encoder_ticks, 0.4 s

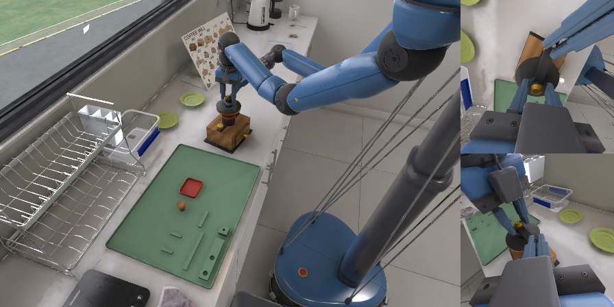R joints 4 17 83 61 -73 -72, 630 -63 1074, 41 82 -40, 89 -45 0, 7. L joints -20 39 69 0 -108 -55, 619 21 1068, 0 0 -100, -96 -26 0, 35. Torso joints 822. Base. Camera 91 845 1737, 37 -59 -71, -84 -54 1
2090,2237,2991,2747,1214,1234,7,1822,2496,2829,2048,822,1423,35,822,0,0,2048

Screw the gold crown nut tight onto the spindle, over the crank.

2086,2222,3012,2739,1229,1250,0,1827,2503,2856,2048,789,1413,38,822,0,0,2048
